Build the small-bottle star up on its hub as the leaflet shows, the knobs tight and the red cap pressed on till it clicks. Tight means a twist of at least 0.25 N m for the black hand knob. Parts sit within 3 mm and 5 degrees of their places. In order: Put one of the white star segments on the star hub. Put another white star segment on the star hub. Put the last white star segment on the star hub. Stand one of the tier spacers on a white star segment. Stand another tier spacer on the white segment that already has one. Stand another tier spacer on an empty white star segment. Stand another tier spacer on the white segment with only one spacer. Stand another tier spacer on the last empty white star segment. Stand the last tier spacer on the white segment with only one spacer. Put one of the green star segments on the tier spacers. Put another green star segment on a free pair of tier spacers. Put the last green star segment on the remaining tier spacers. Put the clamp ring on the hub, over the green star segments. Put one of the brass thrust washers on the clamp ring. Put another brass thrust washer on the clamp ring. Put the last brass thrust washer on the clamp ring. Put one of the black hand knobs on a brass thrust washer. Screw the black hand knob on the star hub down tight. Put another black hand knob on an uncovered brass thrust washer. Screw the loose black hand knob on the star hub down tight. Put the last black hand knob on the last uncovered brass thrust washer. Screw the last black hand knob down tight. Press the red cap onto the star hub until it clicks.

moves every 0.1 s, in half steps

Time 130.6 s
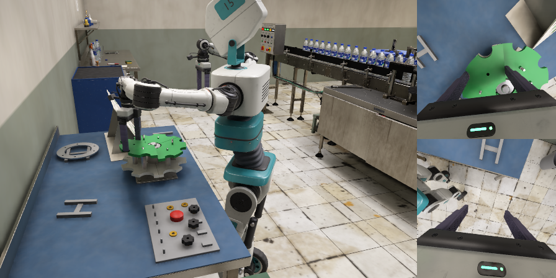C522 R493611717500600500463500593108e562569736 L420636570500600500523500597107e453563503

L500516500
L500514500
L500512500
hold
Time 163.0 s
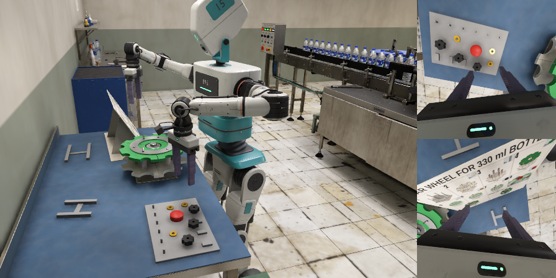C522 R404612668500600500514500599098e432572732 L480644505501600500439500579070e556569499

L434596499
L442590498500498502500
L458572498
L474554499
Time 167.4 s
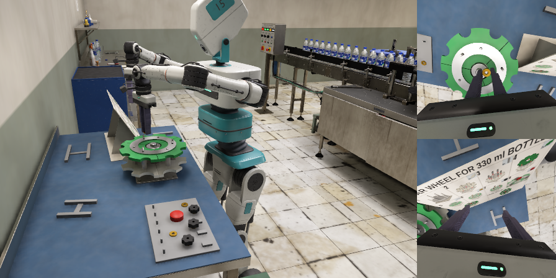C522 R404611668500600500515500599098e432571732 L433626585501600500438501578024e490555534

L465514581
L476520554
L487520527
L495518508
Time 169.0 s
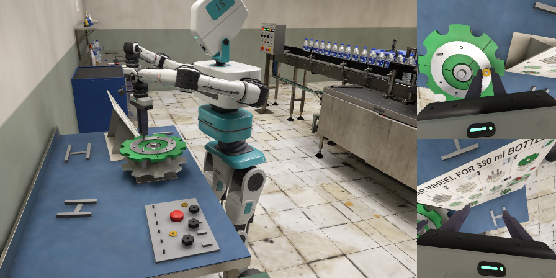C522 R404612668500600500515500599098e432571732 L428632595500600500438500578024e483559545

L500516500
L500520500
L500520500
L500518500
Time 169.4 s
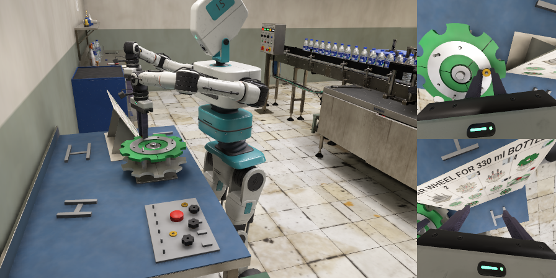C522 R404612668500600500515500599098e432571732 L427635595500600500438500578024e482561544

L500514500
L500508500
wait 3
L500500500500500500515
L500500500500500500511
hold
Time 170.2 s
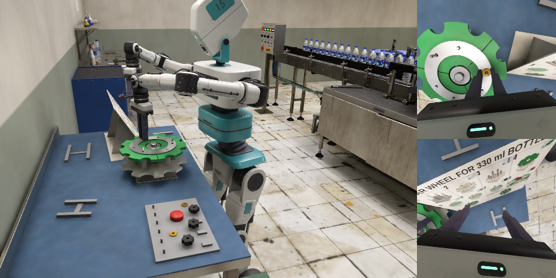C522 R404611668500600500515500599098e432571732 L428638595500600500438500578024e482562544

hold
hold
hold
L500488500e502486504
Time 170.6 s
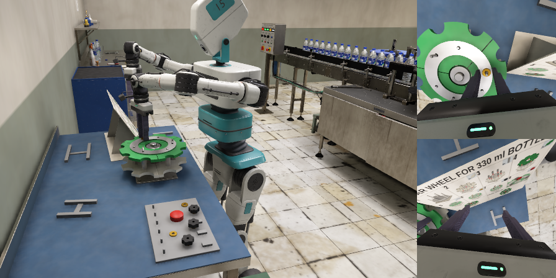C522 R404611668500600500515500599098e432571732 L428638595500600500438500578035e482562544

L502468498
L509444487500502500503
L522422466500506500500
L539424438500514498500
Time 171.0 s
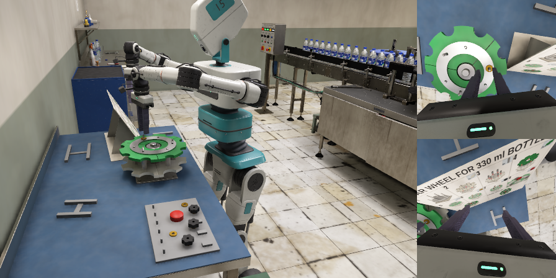C522 R404612668500600500515500599098e432571732 L429629593499600500439500579035e486556541

L556448409500526498500e560474422
L567480392500530498500e574492407
L572506387498528500500e582508406
L572526389498526498500e585520414
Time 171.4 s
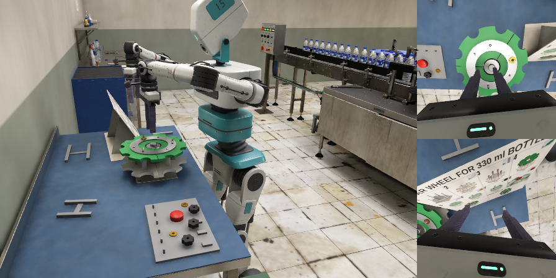C522 R404611668500600500515500599098e432571732 L443620570499600500456499590038e501553522

L570538391500524498500e588528423
L569546393500522498500e592536431
R500500500 L567552392498522498500e593538441
L565558394498522498500e594540451
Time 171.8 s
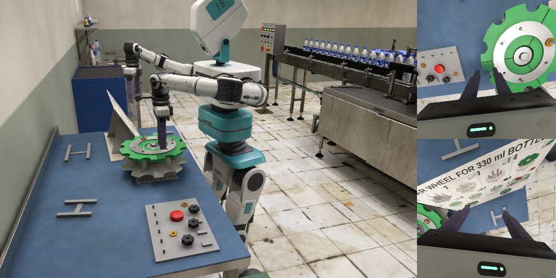C522 R404611668500600500515500599098e432571732 L458629546499600500473499596038e521561506

L565562398498522498500e592540461
L564568402498522498500e589540471
L560570406500522500500e589540479
L556576409500522500500e580540486
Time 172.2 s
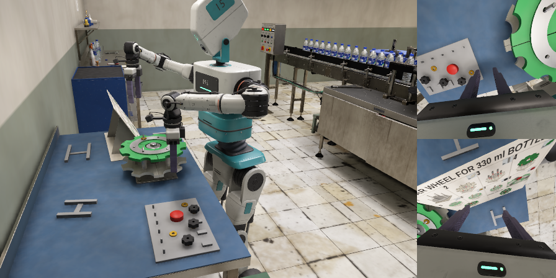C522 R404612668500600500515500599098e432571732 L471644525499600501489499599038e542570499

L551582417498522500500e565538493
L541578434498518500500e547530497
L527566457498510500500e528520499
L514548477
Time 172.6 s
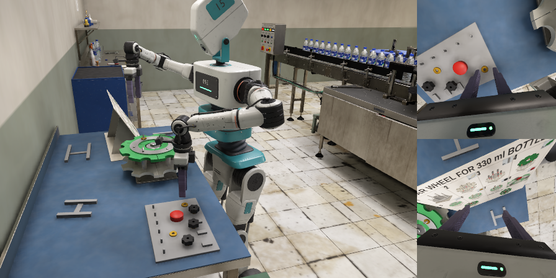C522 R404611668500600500515500599098e432571732 L480660510500600500502500600038e552576498

L505530492
L500516498
L500506500500500500500
hold
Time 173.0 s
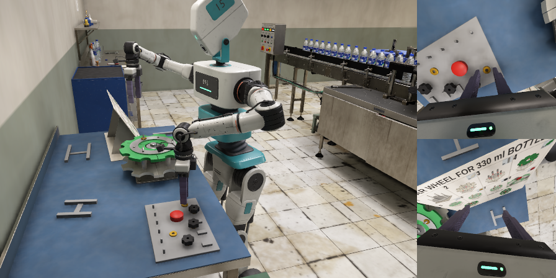C522 R404612668500600500515500599098e432571732 L481665509500600500502500600038e553578498

hold
hold
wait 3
L500516500
L500532500
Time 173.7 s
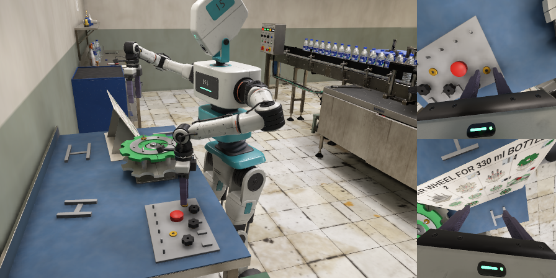C522 R404612668500600500515500599098e432571732 L481667509500600500502500600038e552578498

L500532500
L500520500
hold
L500502500500500500461
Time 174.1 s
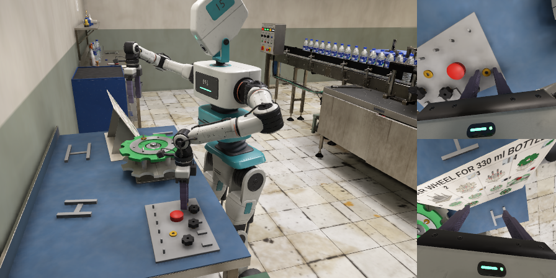C522 R404612668500600500515500599098e432571732 L481671509500600500502500600038e551580498

hold
hold
hold
hold
hold
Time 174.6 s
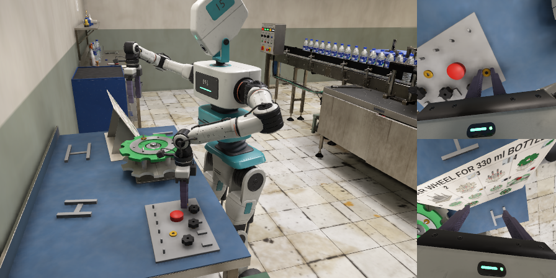C522 R404612668500600500515500599098e432571732 L481671509500600500502500600023e551580498

hold
hold
L496482504
L491460511
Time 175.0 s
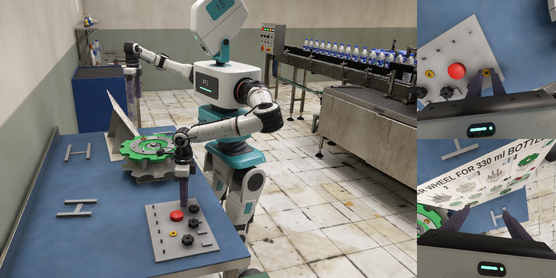C522 R404612668500600500515500599098e432571732 L481668510500600500502500600023e551580498

L477438524
L462424540
L448418555e445462504
L439418564
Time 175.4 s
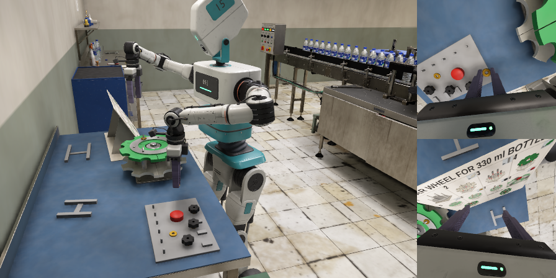C522 R404612668500600500515500599098e432572732 L472652519500600500502500600023e545574498

L433422567
L430426571
L428432573
L426436577e412462537
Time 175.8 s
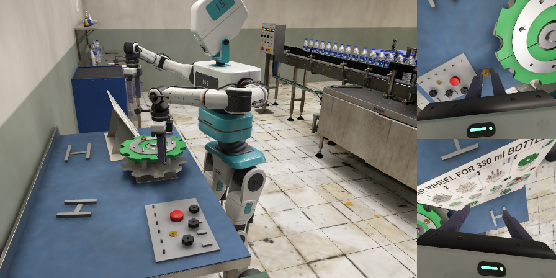C522 R404612668500600500515500599098e432572732 L458638533500600500502500600023e526566503

L423442579
L423446580
L423462579
L428478573
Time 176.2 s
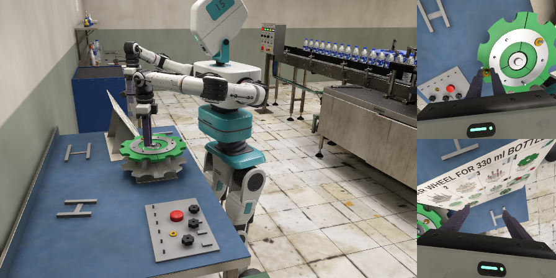C522 R404612668500600500515500599098e432572732 L440626553501600500502500600023e507560515

L448504555e445496545
L468524533
L487526513
L498520502
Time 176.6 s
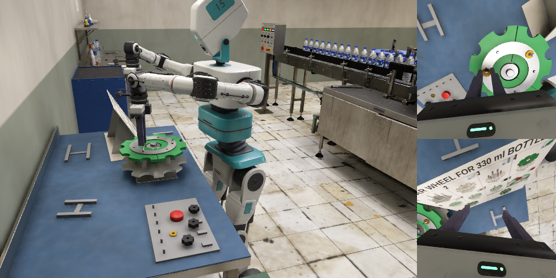C522 R404612668500600500514500599098e432571732 L434630559500600500502500600023e498561522

L500510498
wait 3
L500500500
hold
hold
L500508500
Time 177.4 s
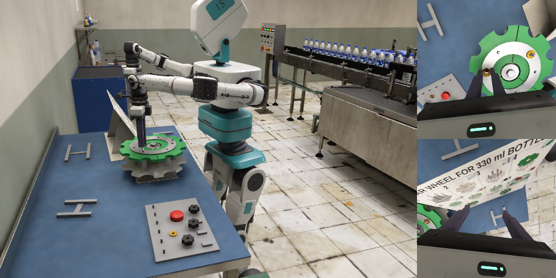C522 R404612668500600500515500599098e432571732 L434631559500600500502500600023e499562521

L500516500
L502520500
L502518500
L500518500
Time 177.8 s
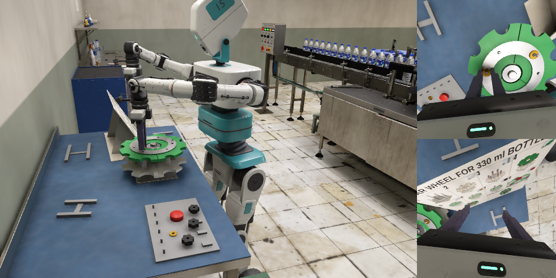C522 R404612668500600500515500599098e432571732 L434635559500600500502500600023e498564521

L500516500
L500514500
L500512500
hold
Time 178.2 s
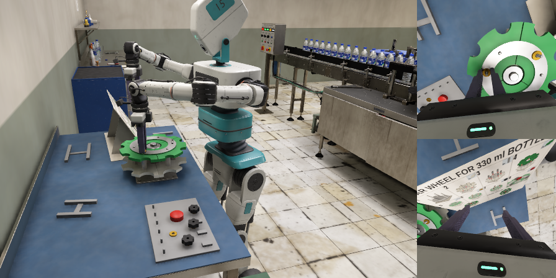C522 R404612668500600500515500599098e432571732 L434638559500600500502500600023e498565521

L500502500
hold
hold
L500500500500500500514
L500500500500500500512
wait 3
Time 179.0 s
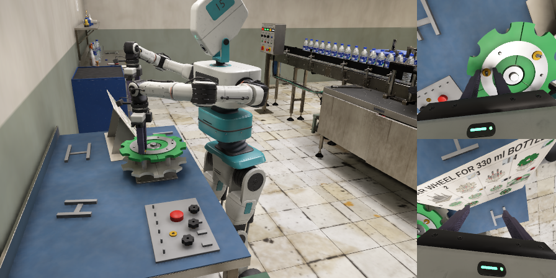C522 R404612668500600500515500599098e432571732 L434638559500600500502500600035e498565521

hold
L500490500
L500472500
L505452490500502500504
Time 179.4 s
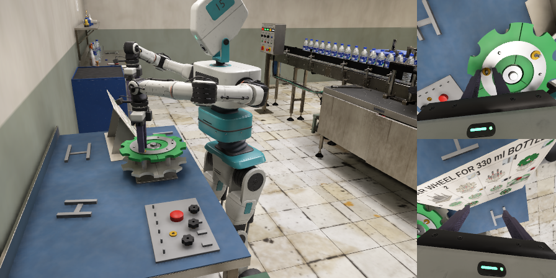C522 R404612668500600500515500599098e432571732 L434635559500600500502500600035e498564521

L513436471e523468488
L526442440500506500500e541470474
L540468408500512500500e565488454
L550498387500514500500e574506447
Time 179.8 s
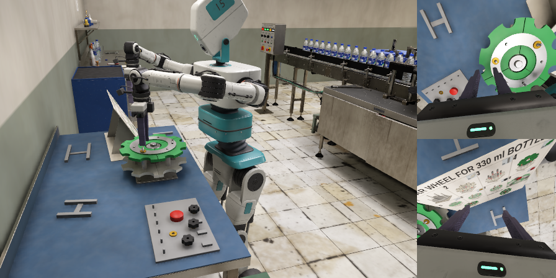C522 R404612668500600500515500599098e432571732 L438624550499600500506500600039e507559515

L555520381500514498500
L554532383498514498500
L552540387498512500500
L550544389500510500500
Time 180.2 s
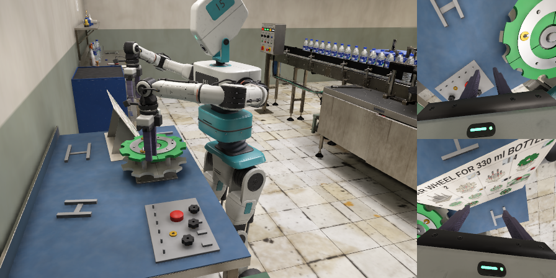C522 R404612668500600500515500599098e432571732 L449629524500600500517500599039e524565504

L550548389500510500500e563524476
L548552388498510500500e552518483
L548554390498510500500
L547558392498512500500
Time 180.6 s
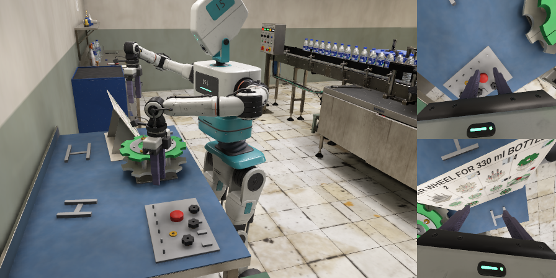C522 R404612668500600500515500599098e432571732 L461641497500600500525500597039e536571500

L547560394498512500500
L545564398498512500500
L542566404500512500500
L536560421498510500500e506520501
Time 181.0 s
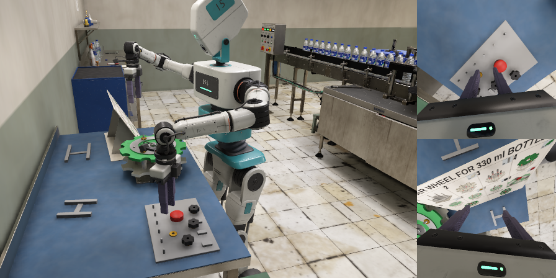C522 R404612668500600500515500599098e432571732 L471655474500600501534499594039e541578499

L526552444
L513538467498502502500
L503526486
L498514498
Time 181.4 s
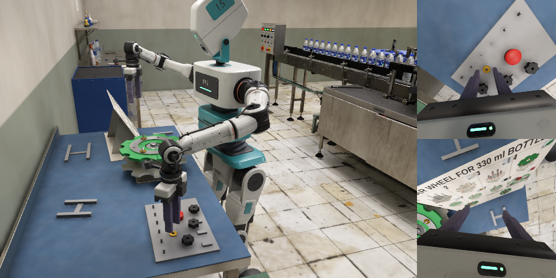C522 R404612668500600500515500599098e432571732 L475664466500600500537500593039e541581499

hold
hold
L500500500
hold
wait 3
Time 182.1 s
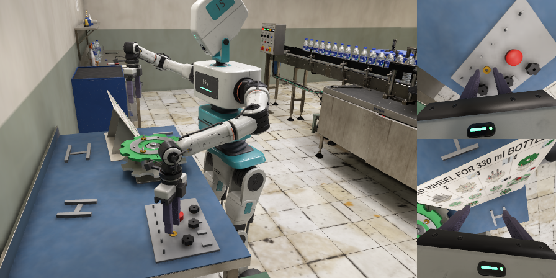C522 R404612668500600500515500599098e432571732 L475665466500600500536500593039e541581499

L502518500
L502532500
L502532500
L500520500
